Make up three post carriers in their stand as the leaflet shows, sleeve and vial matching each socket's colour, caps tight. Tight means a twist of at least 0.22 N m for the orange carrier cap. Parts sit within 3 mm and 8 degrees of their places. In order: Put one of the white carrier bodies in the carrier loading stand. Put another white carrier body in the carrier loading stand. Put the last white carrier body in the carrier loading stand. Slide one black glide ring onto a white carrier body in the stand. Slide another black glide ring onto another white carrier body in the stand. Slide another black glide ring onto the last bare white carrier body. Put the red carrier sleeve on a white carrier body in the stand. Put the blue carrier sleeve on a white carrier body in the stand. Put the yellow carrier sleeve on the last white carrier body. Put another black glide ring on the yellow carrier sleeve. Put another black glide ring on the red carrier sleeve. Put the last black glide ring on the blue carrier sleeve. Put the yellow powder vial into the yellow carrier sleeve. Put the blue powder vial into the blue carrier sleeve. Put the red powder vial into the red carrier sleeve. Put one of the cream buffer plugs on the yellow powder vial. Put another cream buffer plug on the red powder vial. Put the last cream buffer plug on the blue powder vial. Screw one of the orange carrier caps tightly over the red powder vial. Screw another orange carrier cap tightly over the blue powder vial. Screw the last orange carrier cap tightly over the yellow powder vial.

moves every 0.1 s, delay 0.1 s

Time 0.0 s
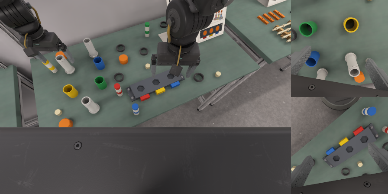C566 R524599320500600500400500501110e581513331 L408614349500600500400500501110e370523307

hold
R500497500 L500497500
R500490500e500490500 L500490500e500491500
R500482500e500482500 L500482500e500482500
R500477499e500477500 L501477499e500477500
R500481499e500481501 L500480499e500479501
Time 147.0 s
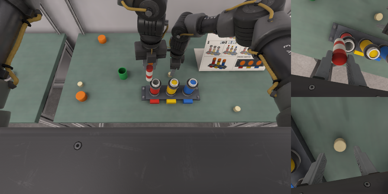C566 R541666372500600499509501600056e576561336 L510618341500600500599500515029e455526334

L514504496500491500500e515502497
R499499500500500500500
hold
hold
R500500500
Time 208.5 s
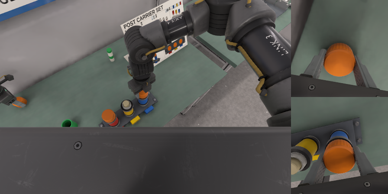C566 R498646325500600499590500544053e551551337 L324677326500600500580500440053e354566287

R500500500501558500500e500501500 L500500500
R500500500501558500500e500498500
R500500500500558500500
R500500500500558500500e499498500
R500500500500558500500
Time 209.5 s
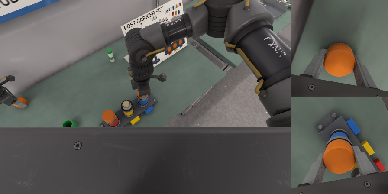C566 R498647325501600499503499400053e551552337 L324677326500600500580500440053e355567287

R500500501500558501500
R500500501501559501500e502506500
R500500500501555500510
R501500500501536500500e500502500
R501500500500517500500
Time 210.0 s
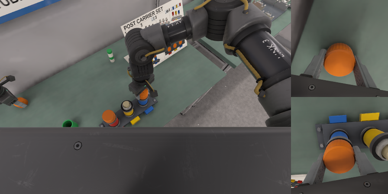C566 R498647325500600500424500435061e552554337 L324677326500600500580500440053e355567287

hold
hold
R500500500
hold
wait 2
R500500500500478500500e497492500
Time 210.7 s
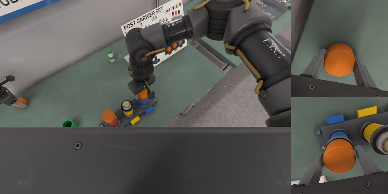C566 R498647325500600499421500438063e552554337 L324677326500600500580500440053e355567287

R500500500500457500500
R501499500500444500500
R501499499500444501500
R500500499500443501500e494485500
R500500500500442500500
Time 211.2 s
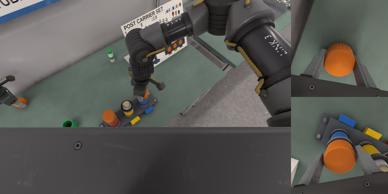C566 R498647325499600499495499400063e550548337 L324677326500600500580500440053e355567287

R500500500500443500500
R501499500500444500500
R501499500500443500500
R501499500500443500500e490485497
R501500500500443500500
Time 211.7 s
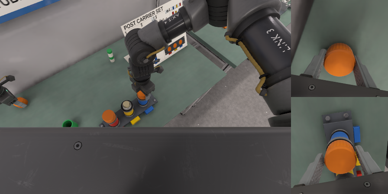C566 R498647325500600499581499441063e546542336 L324677326500600500580500440053e354567287

R500500500500447500484e499496500
R500500499500464500500
R500500500500483500500
hold
hold
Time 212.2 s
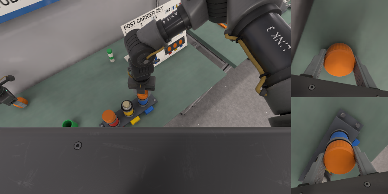C566 R498647325501600499599499490053e545540335 L324677326500600500580500440053e354566287

R500500500500500500492
hold
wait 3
R500500500500523501500
R500500500500546500500
R500500500500559500500
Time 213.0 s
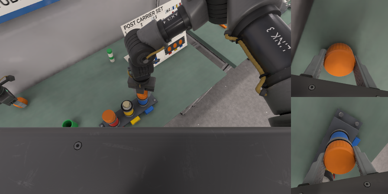C566 R498647325501600499593499462053e547543336 L324677326500600500580500440053e354566287

R500500500500560500500
R500500500501559501500e508513502
R500500500501559500500
R500500500501559500500
R500500501500558500500
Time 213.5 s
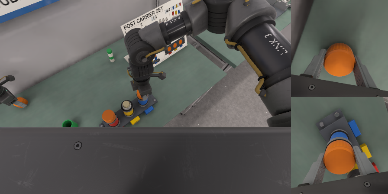C566 R498647325501600499516499401053e550550337 L324677326500600500580500440053e354566287

R500500501500551501500e505510500
R500500501501542501500
R500500500501533501500e500502500
R500500500501527500500e497494500
R500500501500521500500
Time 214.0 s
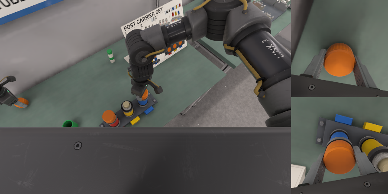C566 R498648325500600500450500413053e551553337 L324677326500600500580500440053e355567287

R500500501500516500500
R501500500500510500500
R501500500500506500500
hold
hold
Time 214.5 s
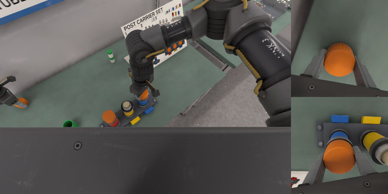C566 R498648325500600500439500421053e551553337 L324678326500600500580500440053e355568287

R501500500500502500514
hold
hold
R500500500
hold
hold
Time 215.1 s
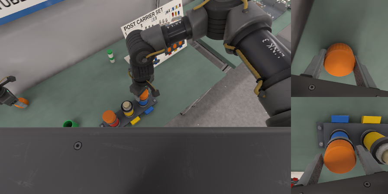C566 R498648325500600500438500422067e552553337 L324678326500600500580500440053e355568287

hold
R500487500 L503488500500497500500
R501474500 L506477499500492500500
R507463500 L515469498501486500500
R516462499e513458501 L525470496500483500500
R532467500e527458501 L534474497500481500500
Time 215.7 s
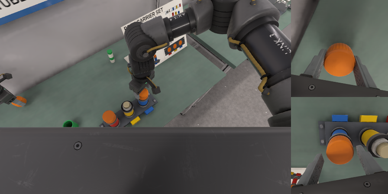C566 R500638325500600500438500422067e555543337 L328670325499600500587501451053e350559280

R548477502e542470500 L538479497500480500500
R558489503 L540484496500480500500
R561495503 L541486497500480499500
R561499503 L542488497500480499500
R559500502 L541489496499480499500
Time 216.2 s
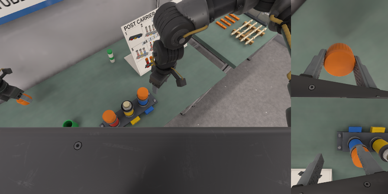C566 R524629326499600500438499422067e581534336 L347660323499600501599501483053e346555273

R559500502e557497485 L540490495499480500500
R559500502 L541490496500480500500e501496504
R560500502 L541490496500480500500
R561500502 L542490496500480499500
R560501502 L542490496500480499500
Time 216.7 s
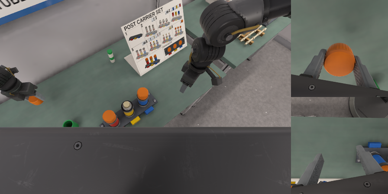C566 R554630327500600500438499422067e612534326 L367656321499600500599501517053e347554275

R559501502 L542490496500480500500
R556500502 L541490496500479500500
R550500502501500499500e538499467 L541490496500480499500
R539500502 L541490496499480499500
R529500502 L541490496499480500500
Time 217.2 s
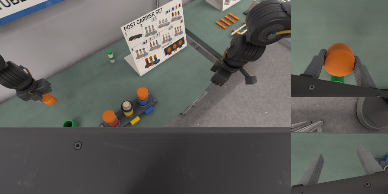C566 R581630328500600500438500422067e634535309 L388650319500600500587500550053e350555282

R516500501 L540490497500480500500e513499527
L541490496500480500500e516498530
L541490496500479500500e519493534
L541491496499479500500e524492538
L541490496499480499500e526487538
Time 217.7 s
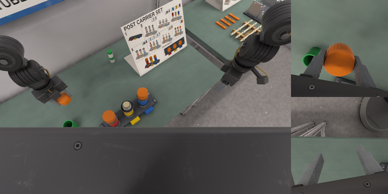C566 R587630328500600500438500422067e637535306 L408646317499600501564500576053e359553298

L541490496499480499500e528488537
L541489496500480500500e533489538
L542489496500479500500e538485540
L541490496500480500500e541486538
Re500499500 L542490496500480500500e543488535
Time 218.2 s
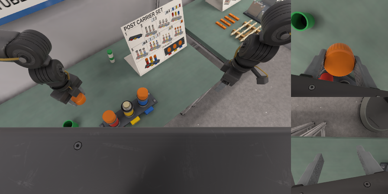C566 R587630328500600500438501422067e636535306 L429640315500600500534500594053e376546317

L541490495499480500500e544492531
Re500499500 L541490496500480500500e545490528
L541490496500480499500e550482526
L541490495500479500500e554480524
L542489496500479500500e553482520
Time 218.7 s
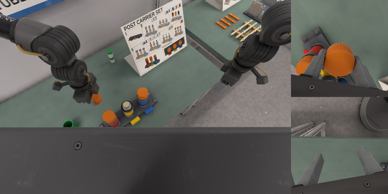C566 R587630328500600500438500422067e636534306 L449636313500600500501500600053e401539331

L542491496500480500500e550488516
L541492496500480499500
L541495496500480499500
L540501496499480500500
L538507496500481500500
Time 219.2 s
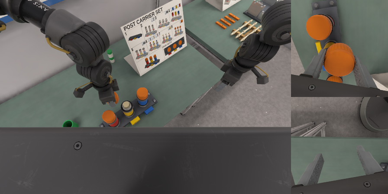C566 R586630328500600500438500422067e636534306 L470632311500600500466500594053e425536337

L527514497500484500500
L515517498500488499500
L505513500500493499500
hold
hold
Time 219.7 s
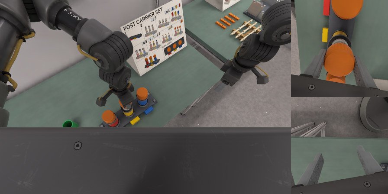C566 R586630328500600500438500422067e636534306 L479638310500600500447500585053e433542338

L500499499500500500500
hold
hold
hold
L499504500
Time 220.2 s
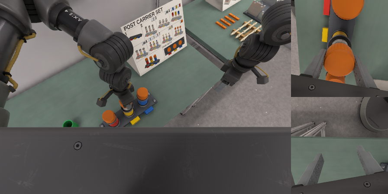C566 R586630328500600500438500422067e636534306 L479638310500600500447500585053e433542338

L498507500
L499510500
L500511500
L500511500
L499510500
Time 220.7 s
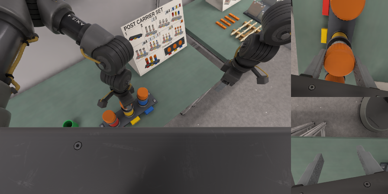C566 R586630328500600500438500422067e636534306 L479642310500600500447500585053e433546338

L499509499
L500508499
L500507500
L500505500
L500503500
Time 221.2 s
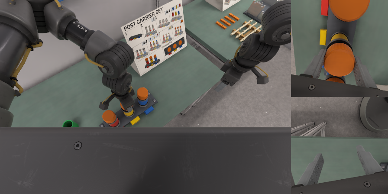C566 R586630328500600500438501422067e636534306 L479646310500600500447500585053e433549338

Le501500500
hold
hold
hold
L500502500500521500500
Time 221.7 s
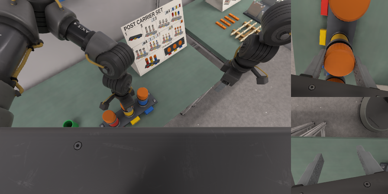C565 R586630328500600501438501422067e636535306 L479646310500600500447500585053e433549339

L500502500500543500500
L500503500500556500500e503498500
L500503500500557500500
R500500500 L500503500500558500500
L500503500500557500500
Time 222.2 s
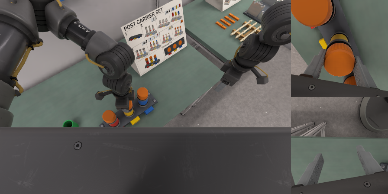C565 R586630328500600501438501422067e636535306 L479646310500600500519500598053e434548339

L500503500500557500500e502498501
L500502500500557500500
L500502500500557500500
L500502500500557500500
L500502500500557499500e501497501
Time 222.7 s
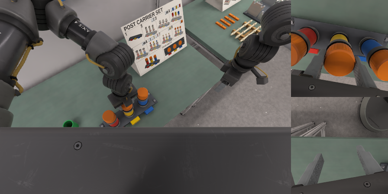C566 R586630328500600500438500422067e636535306 L479647310500600500592500540053e435547339

L500502500500558499500
L500502500500558500500
L500502500500557500500
L500503500500557499500e502499501
L499503500500557499500
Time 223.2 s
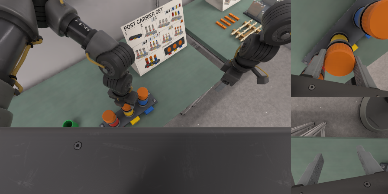C566 R586630328500600501438501422067e636534306 L479646310500600500584500446053e436545339

L500503500500557499500
L500503500500557499500
L500503500500557499500
L500503500500558499500e502498500
L500503500500558499500
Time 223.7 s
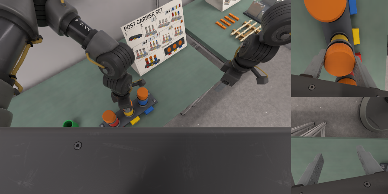C565 R586630328500600501438501422067e636535306 L479647310500600500504500400053e437544339

L500502500500558500500
L500502500500557500500
L500502500500557499500e501497500
L499502500499556499500
L500503500500557500500
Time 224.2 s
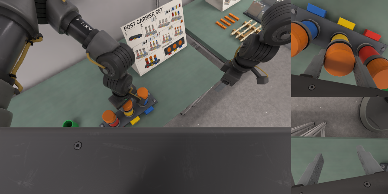C566 R586630328500600501438500422067e636535306 L479647310500600500419500441053e438542339

L500503500500557500500
L500503500500555500510
L500503500499537500500
L500502500499518500500
hold
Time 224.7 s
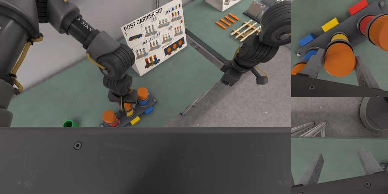C566 R586630328500600500438500422067e636535306 L479648310500600500402500518063e439542338

hold
hold
hold
hold
hold
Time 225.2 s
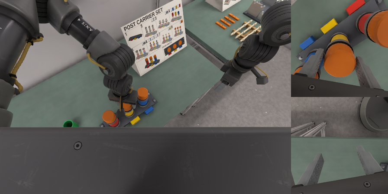C566 R586630328500600501438500422067e636535306 L479648310500600499402500520063e439542338

L499501500500477500500e499500500
L499500500500455500500
L500500500500442500500
L500500500500441500500e498503500
L500500500500441500500
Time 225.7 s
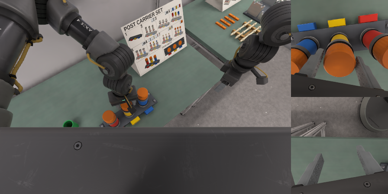C566 R586630328500600500438500422067e636535306 L479648310500600499412500452063e438543339

L500500500500442501500
L500500500500441501500
L500500499500441500500e500502500
L500500499500441500500
L500500500500441500500
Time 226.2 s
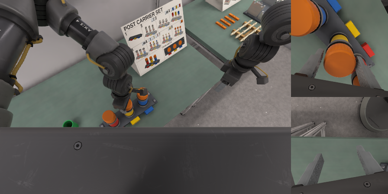C566 R586630328500600500438500422067e636534306 L479647310500600499494499400063e437544338

L500500500500441500500
L499500500500441501500
L499500500500440501500e500502501
L500500500500441500500
L500500500500442500500
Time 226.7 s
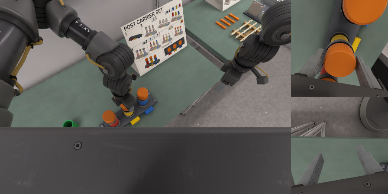C566 R586631328500600500438500422067e636535306 L479648310500600500582499442063e435546338

L500500500500441500500e499504499
L500500500500441501500
L500500500500442501500
Re500501500 L500500499500441500500e500502500
L500500500500441500500
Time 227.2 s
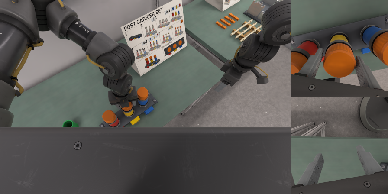C566 R586630328500600500438500422067e636535306 L479648310500600500592500540063e435548338

L500500500500441500500
L499500500500441500500
L500500499500442500500e500502500
L500500499499442501500
L500500500499442501500
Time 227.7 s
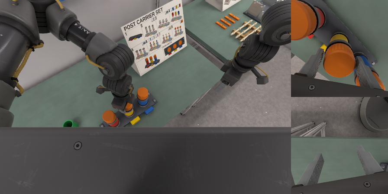C566 R586630328500600500438500422067e636535306 L479648310500600500515500599063e434549338

L500500500500441500500
L500500500500440500500e500502499
L499500500500444500484
L499500500500463500500
L500500500500483500500
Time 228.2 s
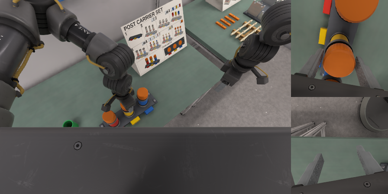C566 R586630328500600500438500422067e636535306 L479648310500600500431500572058e433551338

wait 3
L500500500500500500492
hold
hold
L500500500500523500500
L500500500500545500500
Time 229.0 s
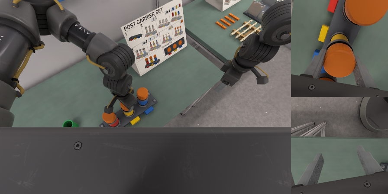C566 R586630328500600500438500422067e636535306 L479648310500600500429500570053e433551338

L500500499500558500500e502496501
L500500500500558500500
L500500500500559500500
L500500500500559500500e501496501
L500500500500558499500
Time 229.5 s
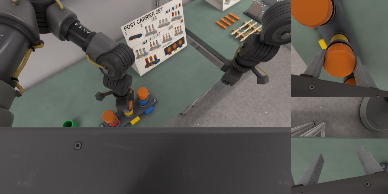C566 R586630328500600500438500422067e636535306 L479647310500600500519500598053e434549338

L500500500500559499500
L500500500500559500500e502496501
L500500500500560500500
L500500500500559500500
Re501500500 L500500500500559499500e502496500
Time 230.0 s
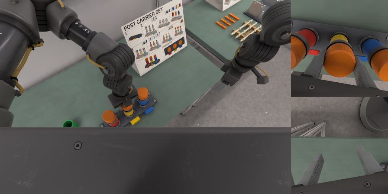C566 R586630328500600500438500422067e636535306 L479647310500600500593500535053e435548339

L500500500500558499500
L500500500500558499500
L500500500500559499500
L500500500500559499500e502495501
L500500500500559499500
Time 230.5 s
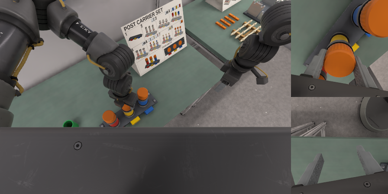C566 R586630328500600500438501422067e636535306 L479648310500600499580500439053e436546339

L500500499500559499500
L500500499500558500500
L500500499500559500500
L500500500500559500500e503494500
L500500500500558499500
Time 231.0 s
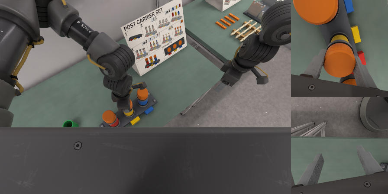C566 R586630328500600500438500422067e636535306 L479648310500600500490500401053e437544338

L500500500500558500500
L500500500500559500500
L500500500500559500500e502495500
L500500500500559500500
L500500500500559500500
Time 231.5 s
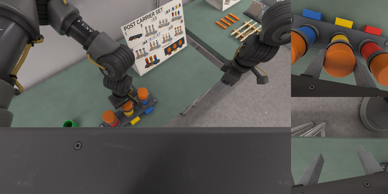C566 R586630328500600500438500422067e637535306 L479648310500600500410500456053e439543338

L500500500500556500511
L500500500500537500500
L500500500500518500500
hold
hold
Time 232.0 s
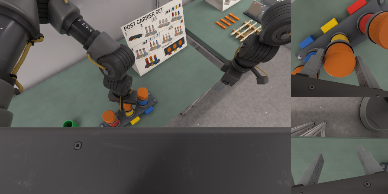C566 R586630328500600500438500422067e636535306 L479648310500600500402500519064e439542338

hold
hold
hold
L499500500500477500500e501499500
L499500500500455500500
L500500500500442500500
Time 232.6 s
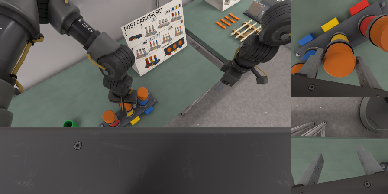C566 R586631328500600501438501422067e636536306 L479649310500600500400500491064e439543338

L500500499500441500500
Re499500500 L500500500500441500500e498502500
L500500500500441500500
L500500500500442500500
L500499499500442500500
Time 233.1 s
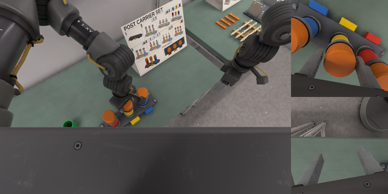C566 R586630328500600500438500422067e636535306 L479648310500600500455500411064e437544338

Re500499500 L500500499500442500500e498502500
L500500500500442500500
L500500500500442500500
L500500500500445500483
L500500500500462500500
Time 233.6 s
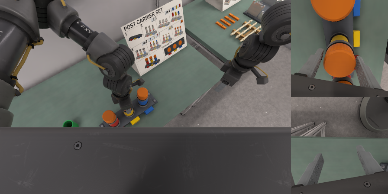C566 R586630328500600500438500422067e636535306 L479648310500600500550500414064e436546339

L499500500500482500500
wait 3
L500500500500500500491
hold
hold
L500500499500523500500e504496501
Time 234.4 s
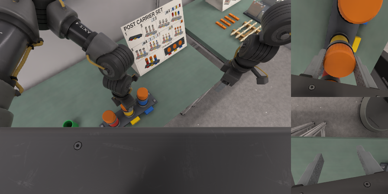C566 R586630328500600500438500422067e636535306 L479648310501600500564500423053e435547339

L500500499500545500500
L500500500500557500500
L500500500500557500500
L499500500500558500500e503494500
L499500500500558500500
